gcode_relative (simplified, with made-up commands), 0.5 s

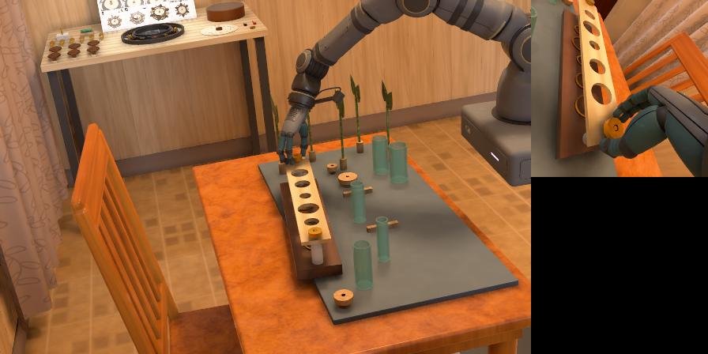R 563 -121 114, 0 0 -100, 73 68 0, 36, tips 13 15 104, 18 63 106, 4 65 105. Base. Camera 752 1483 845, -6 -90 -43, -99 12 -11

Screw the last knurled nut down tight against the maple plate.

G91 G1 X0.0 Y0.0 Z0.0 A0.0 B0.0 C0.0 S26.5
M100 (thumb) -0.1 4.8 -0.1
M100 (index) 0.0 -6.0 0.0
M100 (middle) 0.0 -4.1 -0.1
